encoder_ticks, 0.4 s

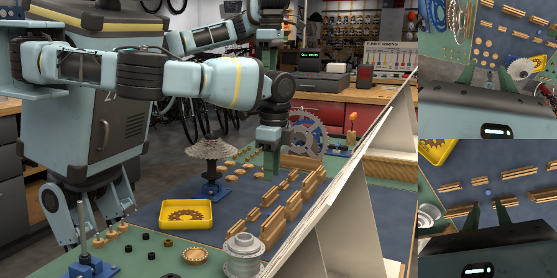R joints 101 10 -96 67 -89 83 -123, 548 -42 120, 0 0 -100, 0 100 0, 35. L joints 119 47 -84 104 105 -104 -121, 439 235 333, 0 0 -100, 0 -100 0, 50. Torso joints 493. Camera 833 -931 451, -44 86 -26, 89 45 0
3195,2165,951,2811,1031,2989,650,35,3404,2581,1095,3227,3247,860,673,50,493

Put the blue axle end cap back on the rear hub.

3146,2142,932,2764,1003,2943,632,45,3404,2581,1095,3226,3247,860,673,50,493
